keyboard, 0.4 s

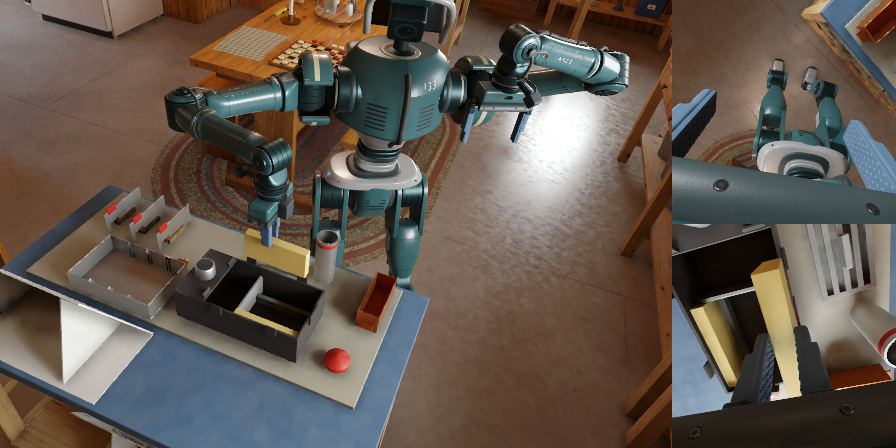R -72 774 840, -1 100 0, 39 0 92, 20. L 395 581 1007, 0 100 0, -99 0 -14, 110. Base. Camera 1000, 6 65 76, 100 -9 0

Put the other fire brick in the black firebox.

R> d22 f45 s18 q1 x20
